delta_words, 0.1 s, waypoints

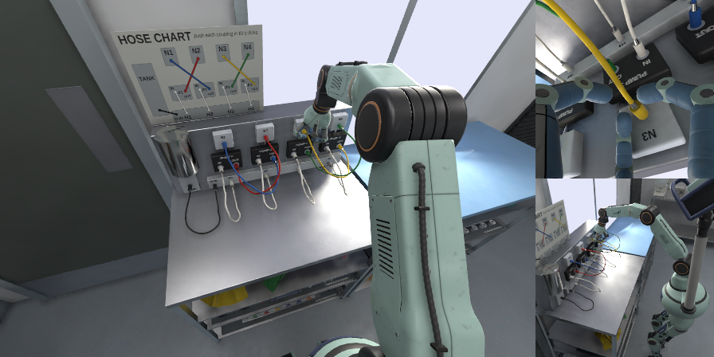R 160 445 676, -9 94 32, -71 -28 65, 29, tips 0 -23 133, 19 11 132, -20 11 133. Base. Head -15 45. Camera 696, 0 71 71, 100 0 0

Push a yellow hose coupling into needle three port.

R right 3 up 1 near 6 tipnear 4 tipright 1 close 1t500500500i501501500m501500500 B500500500 E499500
